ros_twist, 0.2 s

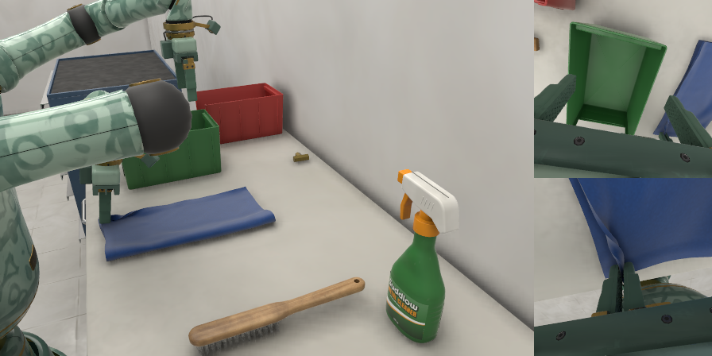R 292 40 905, -20 -1 -98, 0 -100 1, 4. L 520 234 1088, 0 0 -100, 0 -100 0, 110. Camera 349 -751 1351, 31 83 -46, 93 -36 -3

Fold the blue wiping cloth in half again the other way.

right_twist: {linear: {x: -0.003, y: -0.003, z: -0.002}, angular: {x: 0.02, y: -0.03, z: 0.00}}
right_gripper: {position: 0.026}
left_twist: {linear: {x: 0.000, y: 0.000, z: 0.000}, angular: {x: 0.00, y: 0.00, z: 0.00}}
left_gripper: {position: 0.110}
